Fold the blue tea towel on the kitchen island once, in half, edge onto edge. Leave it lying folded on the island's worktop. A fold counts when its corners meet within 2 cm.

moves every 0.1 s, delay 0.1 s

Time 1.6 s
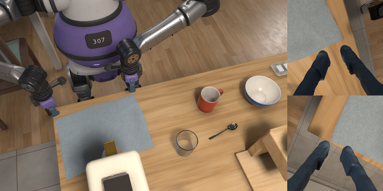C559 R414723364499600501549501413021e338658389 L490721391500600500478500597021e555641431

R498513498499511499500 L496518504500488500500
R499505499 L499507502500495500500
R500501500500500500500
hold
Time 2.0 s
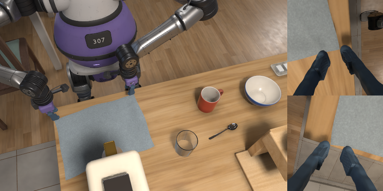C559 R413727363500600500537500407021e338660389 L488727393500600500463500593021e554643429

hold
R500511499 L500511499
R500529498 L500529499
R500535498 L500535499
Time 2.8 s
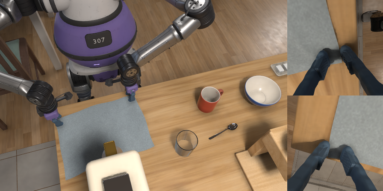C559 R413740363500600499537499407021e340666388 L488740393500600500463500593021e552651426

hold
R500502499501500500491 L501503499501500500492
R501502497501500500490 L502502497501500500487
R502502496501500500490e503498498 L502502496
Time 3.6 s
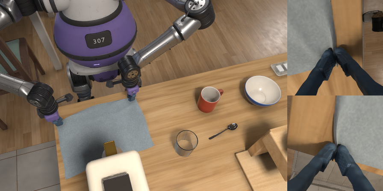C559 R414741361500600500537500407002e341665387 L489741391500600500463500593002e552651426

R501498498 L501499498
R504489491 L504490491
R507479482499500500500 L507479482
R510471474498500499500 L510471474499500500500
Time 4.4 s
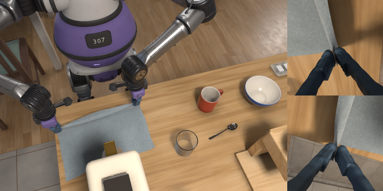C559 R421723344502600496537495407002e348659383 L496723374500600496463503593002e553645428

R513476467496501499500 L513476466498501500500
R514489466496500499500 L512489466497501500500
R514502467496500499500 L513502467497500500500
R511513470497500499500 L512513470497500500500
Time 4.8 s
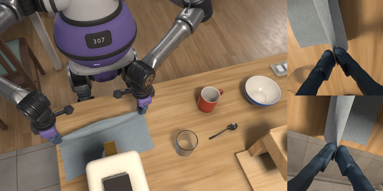C559 R427715330503600491536490407002e357656380 L501715359500600494464506593002e549644426

R509517476497500499500 L509517475497500499500
R505513487 L505512486
hold
hold
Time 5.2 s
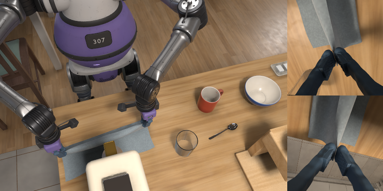C559 R430720321504599488536487408002e365660378 L505720350500600491464509593002e545649422

R500500500
hold
hold
R506508485499500499500 L506507485499500500500
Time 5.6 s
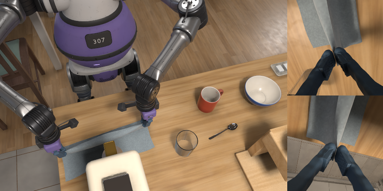C559 R430720321504599488536487408002e365660378 L505720350501600491464509593002e545649423

R512517470497500499500 L512517470498500500500
R513529468497500499500 L512529467498500500500
R511535473497500499500 L509535473497500500500
R507533482496500499500 L506533483496501500500
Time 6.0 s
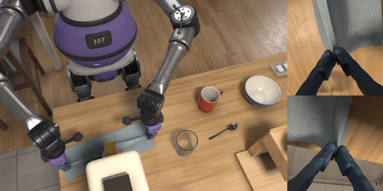C559 R434729310506599485536484408002e374664376 L509729339500599489463510593002e540656419

R504527490 L504528490
R501516496 L502516495
hold
R500500500 L499500500
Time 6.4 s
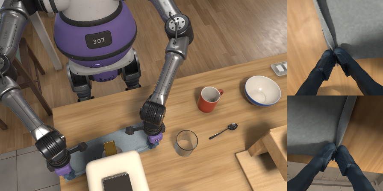C559 R436739306506598482536481409002e381671376 L511739335500599486464513592002e535665417

hold
hold
R501499497500500500516 L501500498500499500516
R502498495500500500518 L502499496500498500518
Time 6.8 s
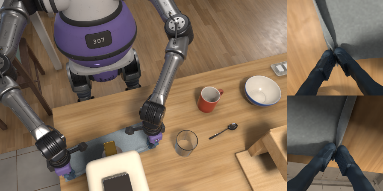C559 R436739305507598482536481409002e382671376 L511739335500599486464513592002e535665416

R503499494 L502500493
R503500492 L503501492
R503501492 L503501493
R502499494 L503498494
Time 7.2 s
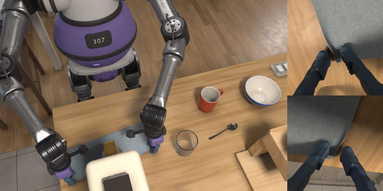C559 R437738303507598482536481409020e386672376 L512739332500599486463513592020e532666415

R502491497 L502490496
R500481499499500500507 L500481499499500500507
R497473507 L497474507
R494469516500501500509 L494470516500500500513
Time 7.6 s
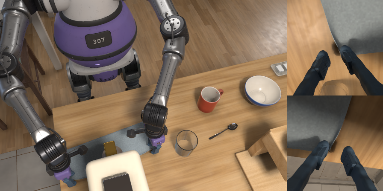C559 R438733302506598481536480409027e388670376 L512733331500599485463514592022e531665415

R492468520e469477500 L492467520e521471510
R492469520501500500504 L492468519500500500503e517472510
R493473517 L493473517e512477508
R495478514 L495478514501500500500
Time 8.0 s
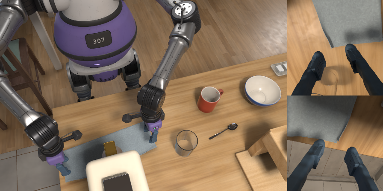C559 R434718311506598481535480409036e372659376 L508718340501599485463514592036e541651420

R497487508 L498487508
L499496502
R500501500500500500500
hold
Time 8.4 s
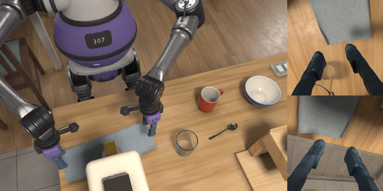C559 R433714313506598481535480409036e370657377 L508715342501599486463514592036e542648421

R500500500
hold
hold
hold
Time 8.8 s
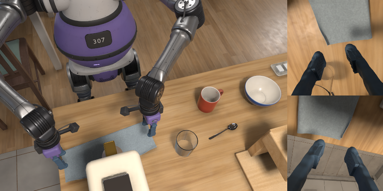C559 R433714313506598481535480409036e370657377 L508715342501599486463514592036e542648421

hold
hold
hold
hold
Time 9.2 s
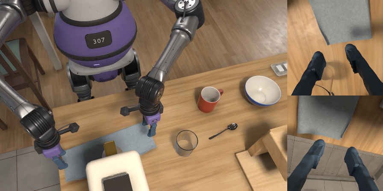C559 R433714313506598481535480409036e370657377 L508715342501599486463514592036e542648421

hold
hold
hold
hold
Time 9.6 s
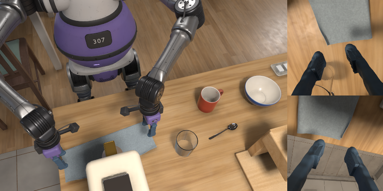C559 R433714313506598481535480409036e370657377 L508715342501599486463514592036e542648421

done
